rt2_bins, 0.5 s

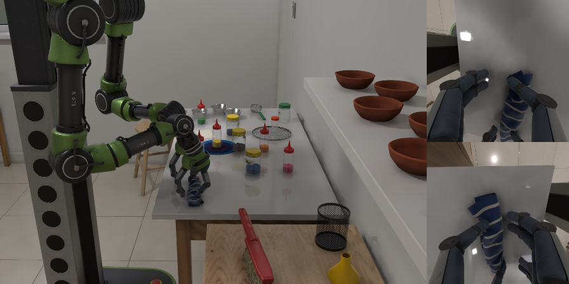R 331 -51 28, -19 -2 -98, -98 -8 19, 31, tips 0 -24 145, 12 23 147, -12 23 147. L 293 81 23, -16 -1 -99, 98 8 -16, 31, tips 0 25 145, 12 -23 147, -12 -24 147. Base. Camera 507 -1347 728, -7 93 -37, 100 7 -1

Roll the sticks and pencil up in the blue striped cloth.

0 128 132 129 128 128 128 192 128 128 128 128 128 128 128 128 128 128 128 128 128 128 128 190 128 128 128 128 128 128 128 128 128 128 128 128
